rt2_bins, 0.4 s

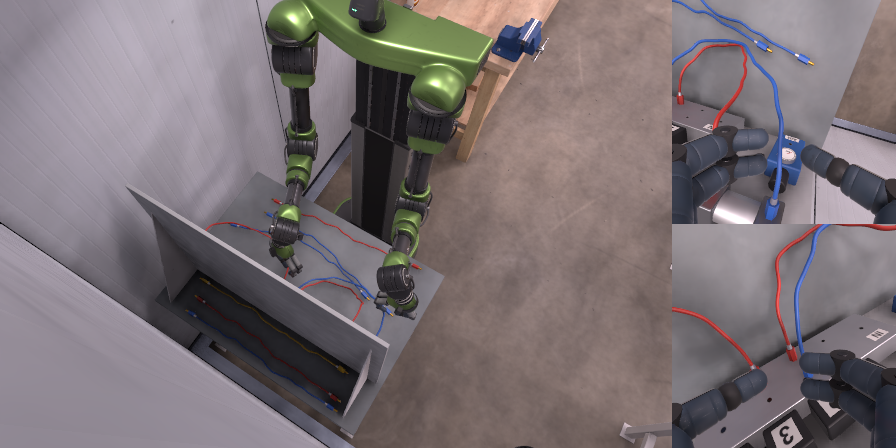R 503 -22 1009, 27 37 -89, 19 88 42, 25, tips 0 -22 129, 12 20 130, -12 20 130. L 469 353 1110, 12 -21 -97, -11 97 -22, 25, tips 0 22 130, 12 -20 131, -12 -20 131. Base. Camera 900 476 2692, -34 -25 -91, -54 84 -3

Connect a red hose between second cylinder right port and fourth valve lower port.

0 76 79 134 135 123 80 205 128 128 128 128 128 128 128 128 128 77 122 103 137 127 187 204 128 128 128 128 128 128 128 128 128 128 128 128
